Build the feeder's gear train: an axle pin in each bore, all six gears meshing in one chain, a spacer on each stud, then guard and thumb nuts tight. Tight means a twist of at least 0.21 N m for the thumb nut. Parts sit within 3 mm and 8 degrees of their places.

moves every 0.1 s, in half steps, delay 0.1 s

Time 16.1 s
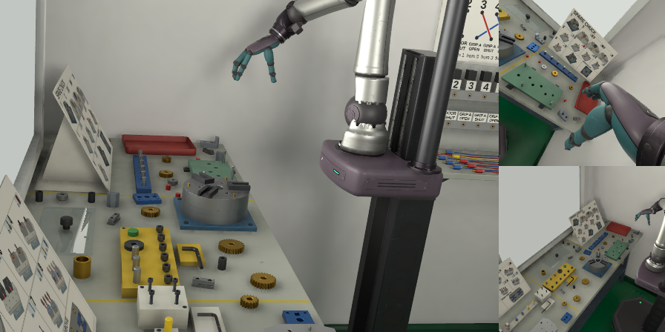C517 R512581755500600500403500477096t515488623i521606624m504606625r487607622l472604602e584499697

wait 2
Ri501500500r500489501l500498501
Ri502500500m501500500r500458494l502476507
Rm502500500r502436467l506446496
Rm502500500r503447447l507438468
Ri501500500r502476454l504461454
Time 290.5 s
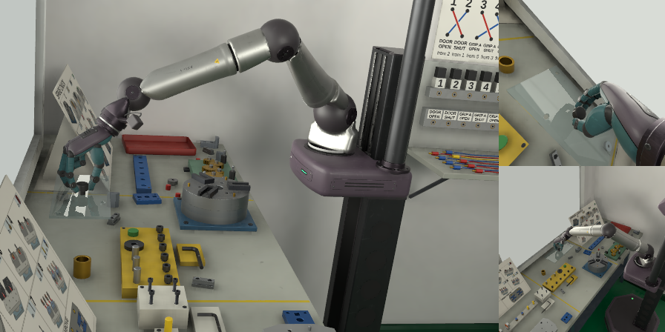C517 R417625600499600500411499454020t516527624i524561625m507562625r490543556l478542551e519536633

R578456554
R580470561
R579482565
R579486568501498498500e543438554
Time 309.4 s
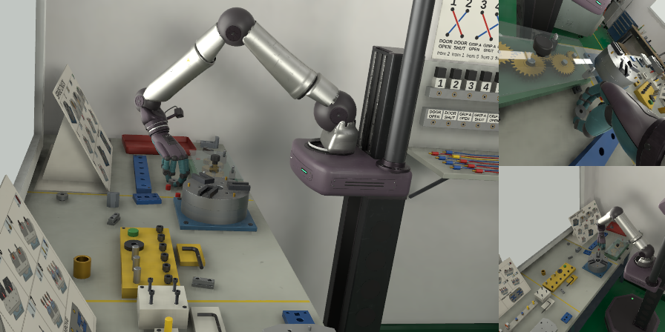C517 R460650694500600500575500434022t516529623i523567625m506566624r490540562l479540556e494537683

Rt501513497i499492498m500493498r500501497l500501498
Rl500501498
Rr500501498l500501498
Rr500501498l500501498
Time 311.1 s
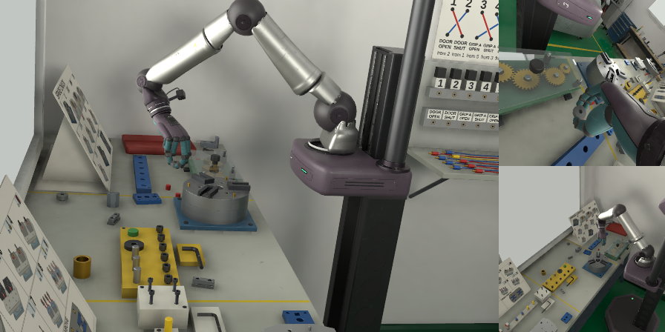C517 R461634694500600500575500434021t515529623i523566625m506565624r490542556l479542551e501528682

R538442485
R549454478
R557468475
R561484473
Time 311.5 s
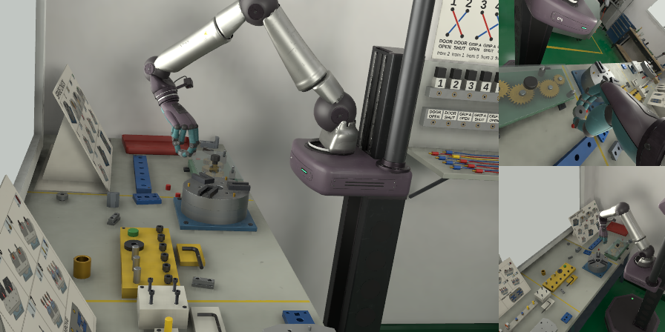C517 R466626691500600500575500434021t515529623i523566625m506565624r490542556l479542551e507523681

R561496473
R559502473
R553504476e531478500
R547506481
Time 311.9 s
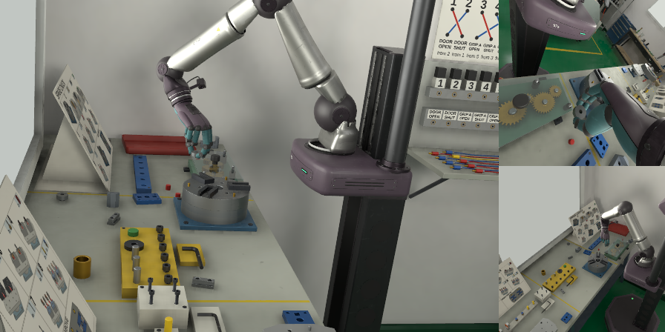C517 R476626687500600500575500434021t515529623i523566625m506565624r490542556l479542551e513517678

R538508485
R526510490
R518510494
hold
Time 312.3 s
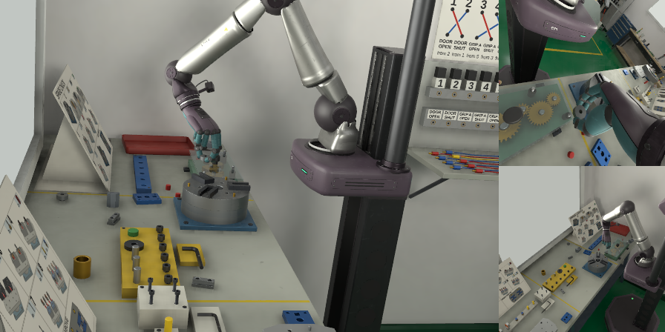C517 R481627684500600500575500434021t515529623i523566625m506565624r490542556l479542551e517515679

R504504501
hold
hold
hold
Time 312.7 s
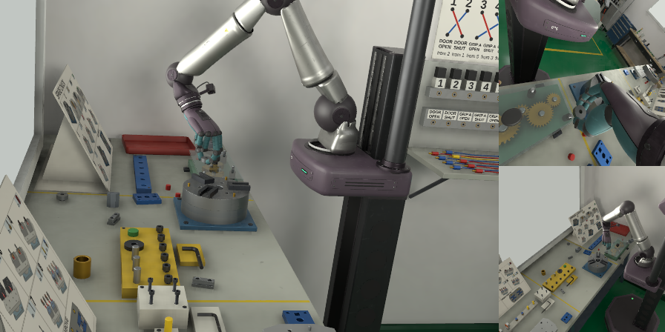C517 R482628684500600500575500434021t515529623i523566625m506565624r490542556l479542551e517515678

R502502501
R502504501
R500510503
R502514504t502514496i500493499r499501500
R502516504
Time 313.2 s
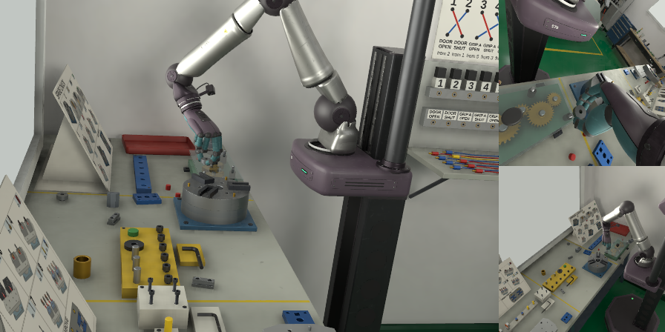C517 R482629684500600500575500434021t515529623i523566625m506565624r490542556l479542551e516515678

R502516504
R502516501
R502518501
R502516501
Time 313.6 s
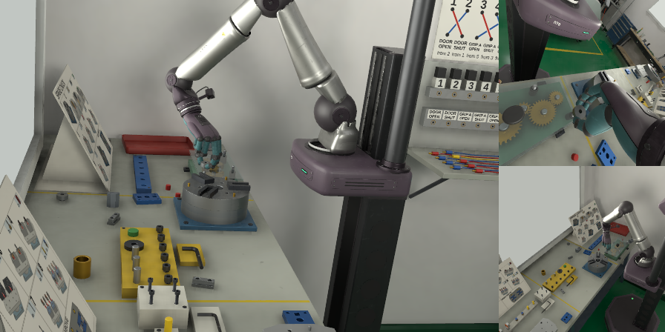C517 R482632684500600500575500434021t516529623i524566626m506565624r490543556l478542551e514517678

R502512501
hold
hold
hold
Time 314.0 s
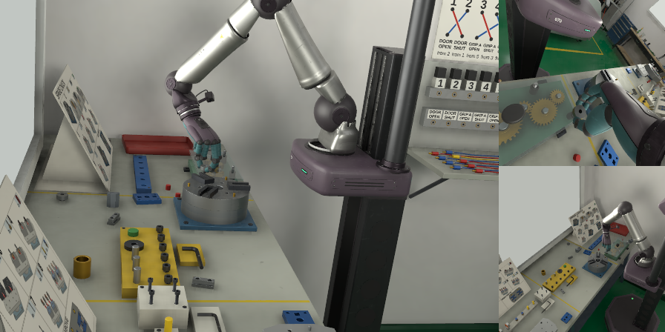C517 R482634684500600500575500434021t516529623i524566626m506565624r490543556l478542551e513518678

R501500498
R501502498
hold
R500502500
R502502501
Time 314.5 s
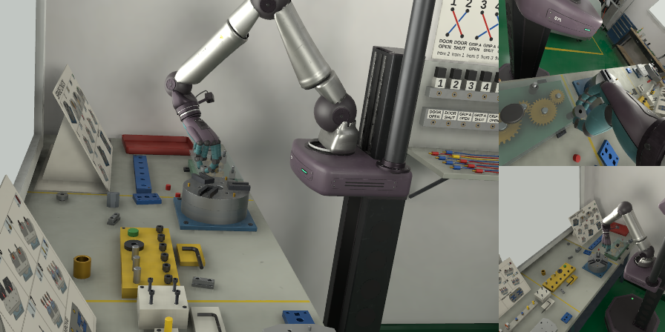C517 R482635684500600500575500434021t516529623i524566626m506565624r490543556l478542551e513518678

R502504501
R502504501
R502504501
R502504501
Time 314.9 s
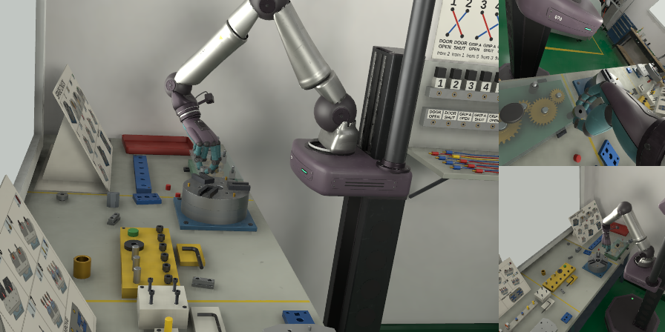C517 R481635684500600500575500434021t516529623i524566626m506565624r490543556l478542551e512518678

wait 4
R503502503
hold
R502504501
hold
R502506501
hold
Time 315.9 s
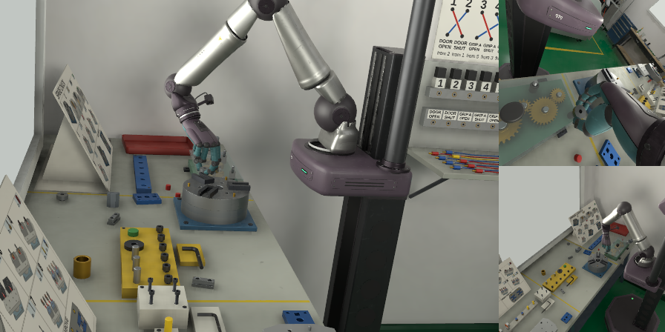C517 R481636684500600500575500434021t516529624i524566626m506565624r490543556l478542551e512519678

R503506503
R503508503
hold
hold
Rt503514496i498493498m500494499
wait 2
R502506501500508500500
R502506501500516500500
R503506503500528500500
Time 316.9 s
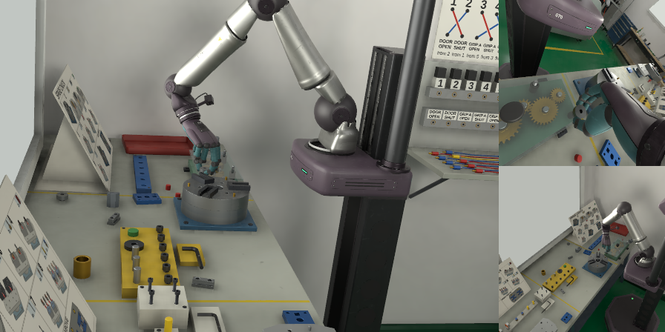C517 R481636684500600500574500433021t516529623i524566625m506565625r490543556l478542551e512519678

R503506503500540500500
R503506503500552500500
R503506503500562500500
R503506503500568500500
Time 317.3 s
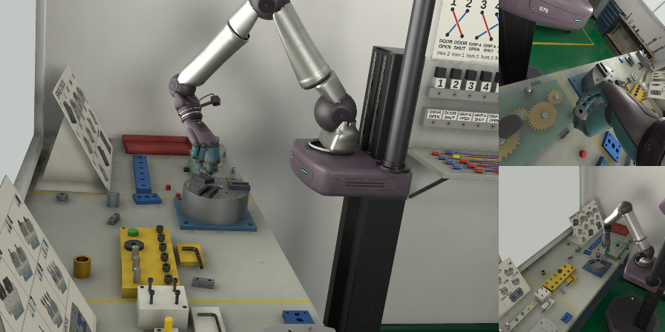C517 R481636684500600500561500421021t516529623i524566625m506565625r490543556l478542551e512518680

R503506503500572500500
R503504503500572500500
R503504503500572500500
R503504503500572500500
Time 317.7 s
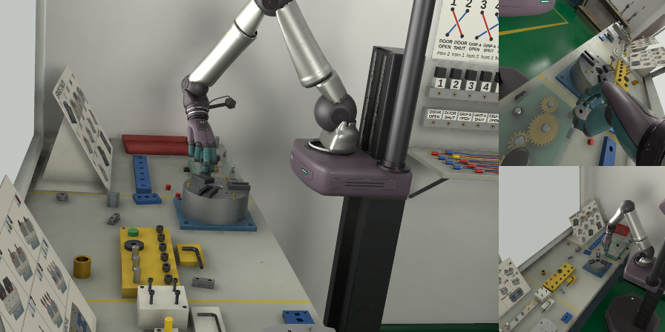C517 R482636684500600500527500404021t516529623i524566625m506565625r490543556l478542551e515515682

R504504501500572500500
R504504501502572501500
R504504501502572501500
R504504501500572500500t501514496
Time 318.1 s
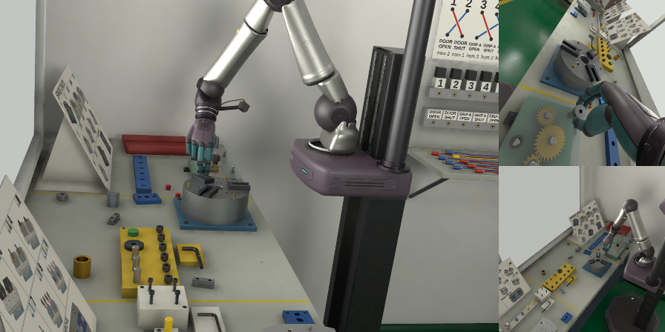C517 R482636684500600500483500401021t517529623i524566625m506565625r490543556l478542551e522511683

R504504501500572500500
R504504501500572500500
R504504501500572500500
R504504501500572500500
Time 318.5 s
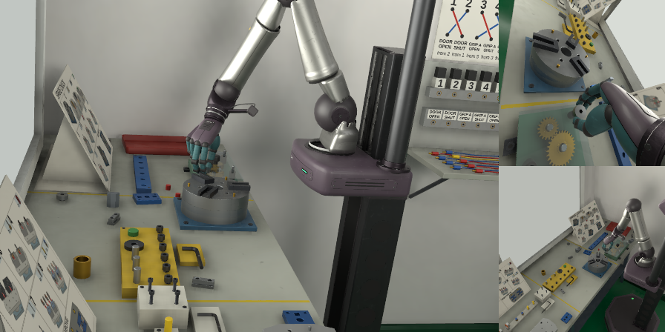C517 R482636684500600500447500415021t516529623i524566625m506565625r490543556l478542551e528508683

R504504501500572500500
R503504500502566501500
R503504500500558500500
R503504500500546500500
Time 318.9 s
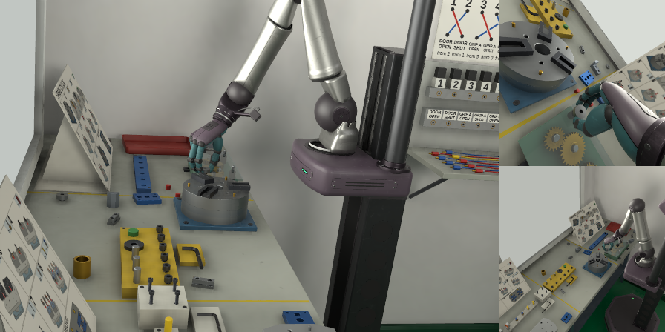C517 R482636684500600500419500441021t516529623i524566625m506565625r490543556l478542551e534505682

R503504503500536500500
hold
R502504501501512498500
hold
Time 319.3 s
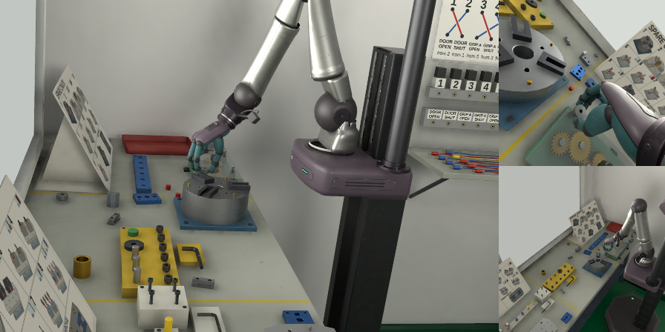C517 R482636684500600500410499457021t515529623i524566625m506565625r490543556l478542551e536505681

hold
hold
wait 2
R503502503500502500500
R503502503500508500500
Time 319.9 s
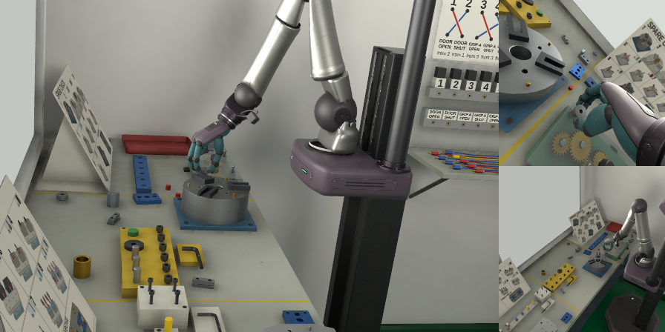C517 R482636684500600500409500459021t515529623i524566625m506565625r490543556l478542551e536504681

R503502503500516500500
R502502501500530500500
R502502501500540500500
R502502501500552500500
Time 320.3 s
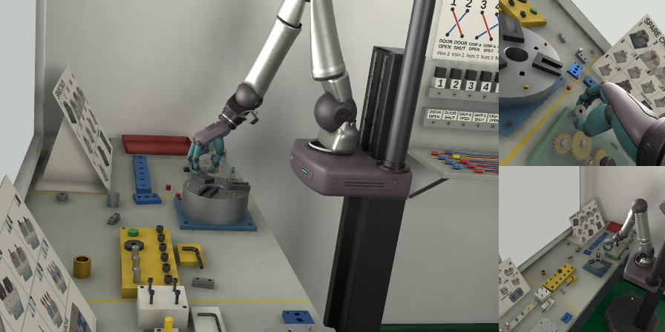C517 R482636684500600500405500468021t516529623i524566625m506565625r490543556l478542551e538504679

R504502501500562500500
R504502501500568500500
R504502501500572500500
R504502501501572498500
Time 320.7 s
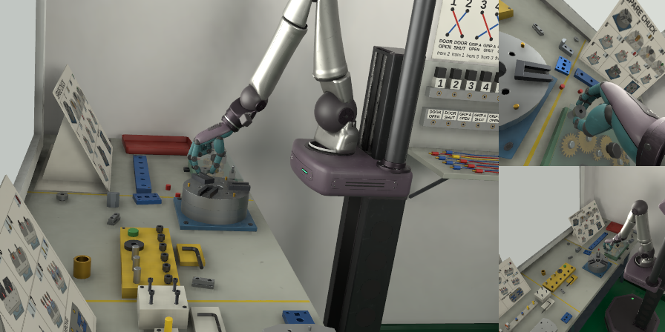C517 R482636684500600500400500496021t516529623i524566625m506565625r490543556l478542551e541504674

R504502501501572498500
R503502500501572498500
R503502500500572500500
R503502500502572501500
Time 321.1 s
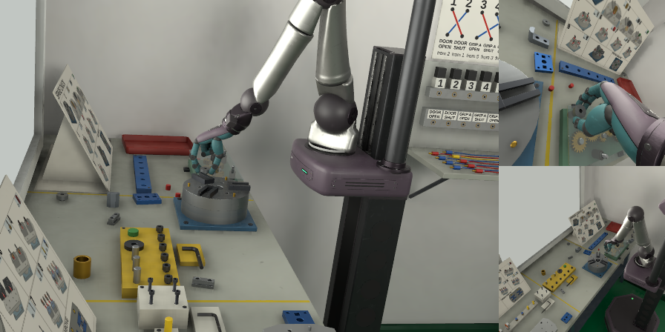C517 R483636684501600500406501535021t516530623i524567625m506565625r490543556l478542551e545507657

R503502500502572501500
R503502500502572501500
R503502500500572503500
R500502500499572502500e528608391
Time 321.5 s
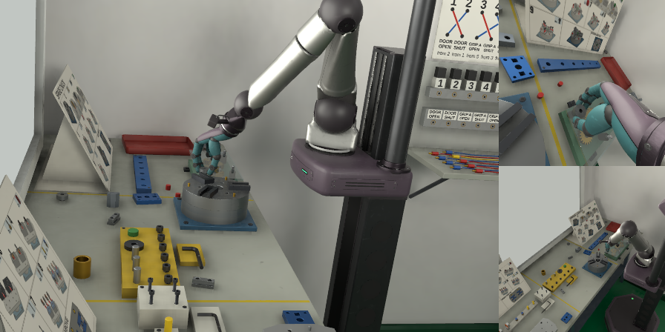C517 R483636684501600501427500568021t517530623i524567625m506565625r490543556l478542551e553520632

R500502500500572500500e516604409
R500502500500572500500
R500502500500572500500
R502502501500572500500
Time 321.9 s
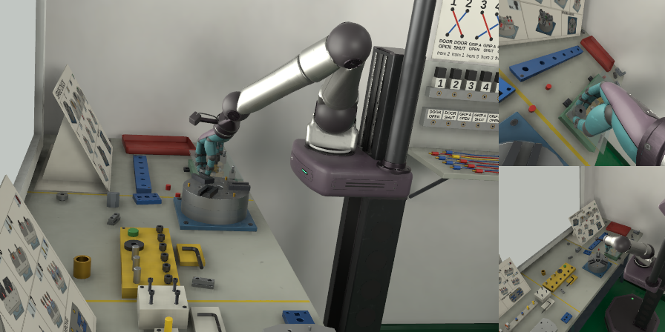C517 R482636684500600500463500593021t516530623i524567625m506565625r490543556l478542551e556539614

R502502501500574500500
R502502501500574500500
R500502503500572500500
R500502503500572500500
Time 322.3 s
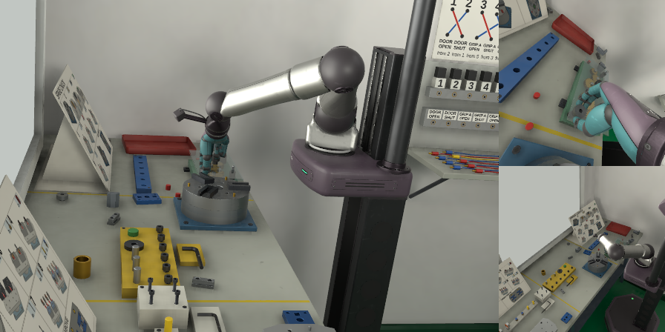C517 R482636683500600500503500600021t516530623i524567625m506565625r490543556l478542551e550550609

R500502503498572499500
R500502503498572499500
R500502503498572499500
R500502503500572500500
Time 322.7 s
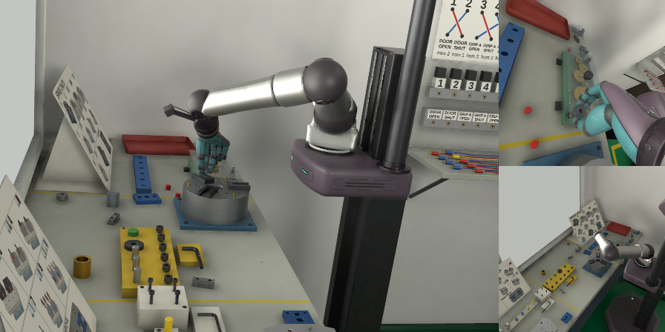C517 R482637683500600500536500593021t516530623i524567625m506564625r490543556l478542551e543555609

R500502503500572500500e433530515
R502502501500566500500e438526516
R502502504498558499500e445520517
R502500504498546499500
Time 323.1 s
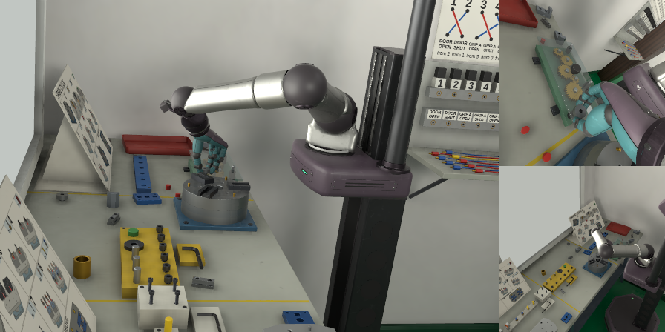C517 R482637683500600501572500570021t516530623i524567625m506565625r490543556l478542551e531559612

R503500503498536499500
hold
R503502503500512500500
hold
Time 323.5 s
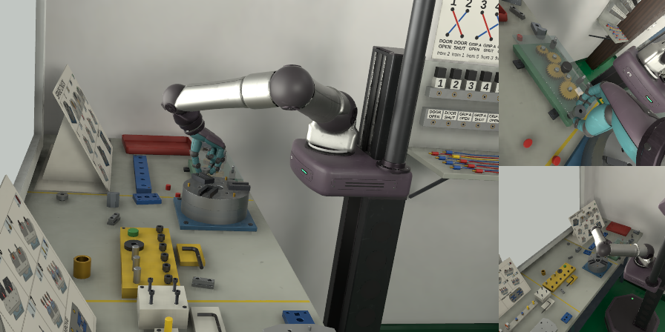C517 R482637683500600500583500555021t516529623i524566625m506564625r490543556l478542551e527560614

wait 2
Rt501510497i499495498m499495498
Rt500503499i500498499m500498499
Rt500499500i500501500m500501500
Rt500497500i500504500m501504500
Rt500496500i500506500m500506500
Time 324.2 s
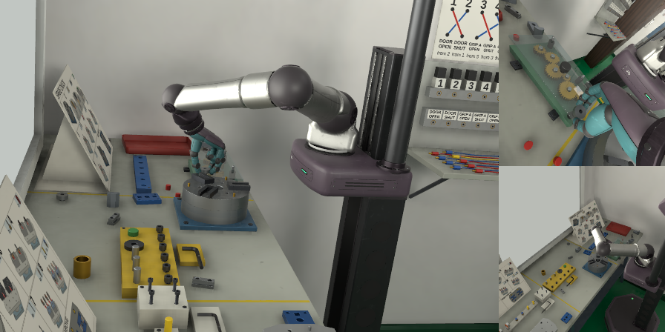C517 R482637684500600500584500554023t516528623i524566625m506564625r490543556l478542551e527560614

Rt500490500i500509500m500511500r500498503l500498504
Rt500491501r500499503l500499503
Rt500494501m500506501r500498507l501498506
Rr500500504l501499504
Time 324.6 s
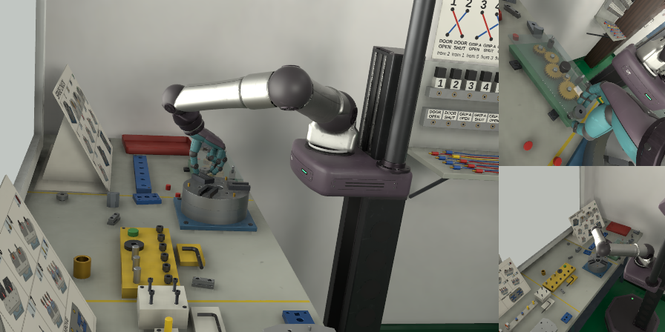C517 R482637684500600500584499554042t515518624i524576625m506575625r490542559l478540554e527561614

Rr500500504l500500503
Rr500500502l500500502
R500498503r500500502l500500502
hold
R502496501500490500500r500500501
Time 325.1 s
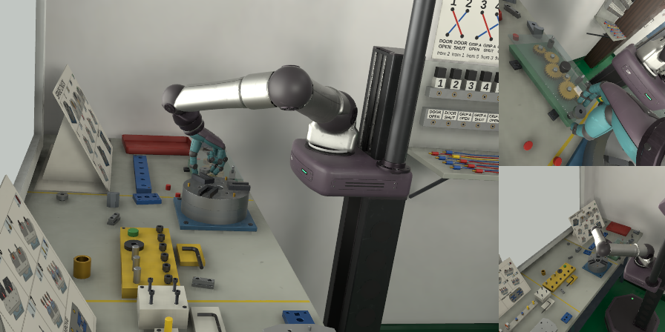C517 R482637683500600500584499554044t515517625i524576625m506576626r490541564l479539558e527561614

R502498501500478500500r500499501
R502498501500460500500
R503498503500444500500r500499501
R503498503500426500500
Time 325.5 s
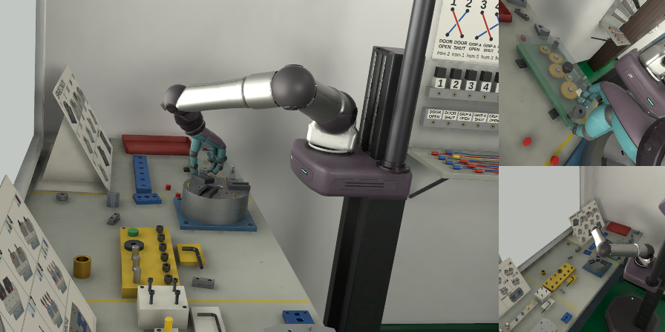C517 R482637683500600501578499562044t515517625i524576625m506576626r490541565l479539559e529560613

R503498503500410500500e583474478
R503500503500398500500e593466481
R503500503500392500500e596456491
R503498503500388500500e593440504
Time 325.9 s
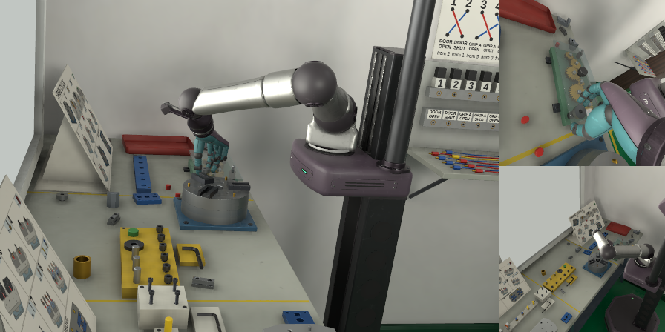C517 R482637683500600500536500593044t515517625i524576625m506576626r490540566l479539559e545554609

R503498503500386500500
R503498503502386501500
R503498503502386501500
R503500505502386501500
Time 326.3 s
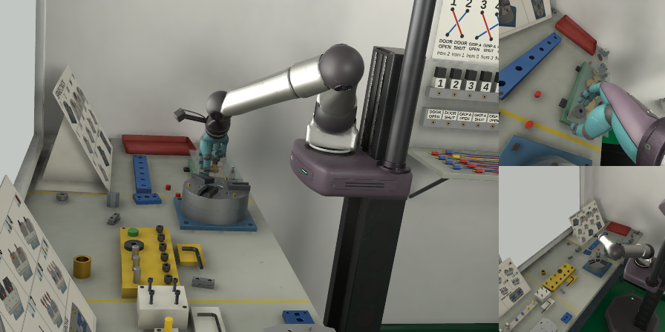C517 R482637684501600500481501598044t515517625i524576625m506576626r490540566l479539559e554544612

R503500505499386502500
R503500505499390502500
R500498503500396503500
R497496500499402504500e446402694
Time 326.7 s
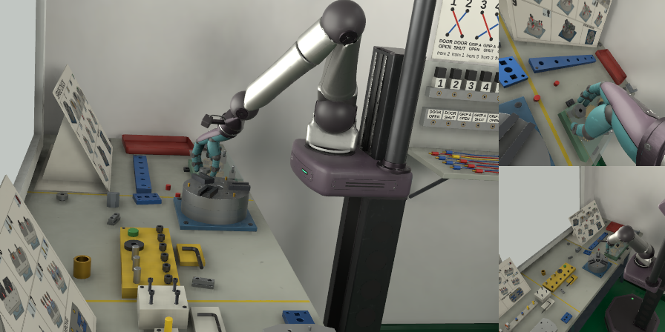C517 R483637685502600500422502563043t515517625i524576625m506576625r490540566l479539559e549514642

R497494497499408504500m500501500e454434669
R498496496497414503500e463456646
R500496497496416502500e467472628
R500496500497416500500e471484611
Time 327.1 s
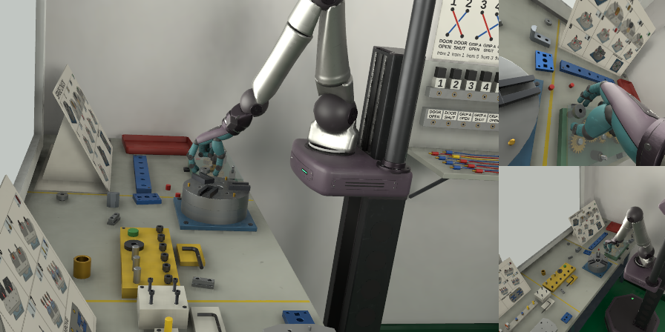C517 R482637684500600502401500516044t515517625i524576625m506576625r490540566l479539559e542505666

R500496503497414500500e470492592
R500498503497410500500e465500570
R503500503498406499500e458508551
R503500503498400499500e448516535
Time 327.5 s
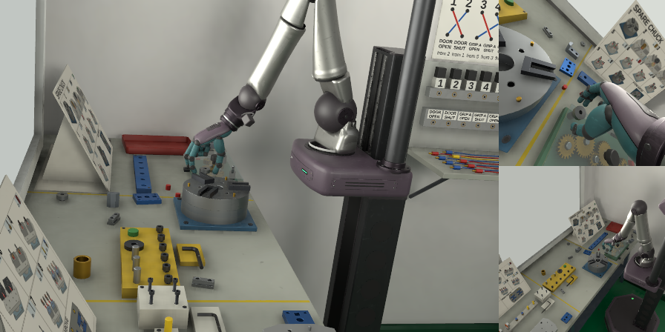C517 R482636684499600501403499474044t515517625i524576625m506576625r490540566l479539559e538504677

R505502504500394497500
R505502507500390497500
R504504508500388497500
R504502508500388497500
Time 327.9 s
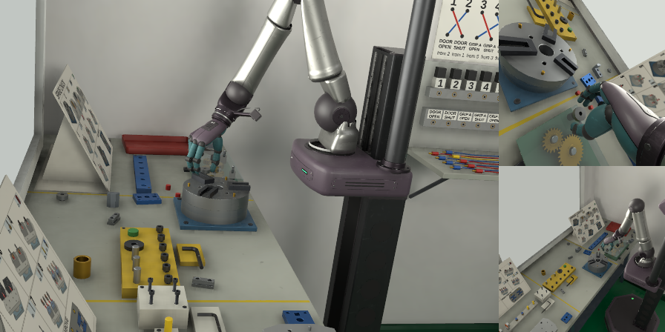C517 R482636684499600500440499420044t515517625i524576625m506576625r490540566l479539559e528508682

R502502507500386497500
R501502506501386498500
R499502504501388498500
R500502503501390498500
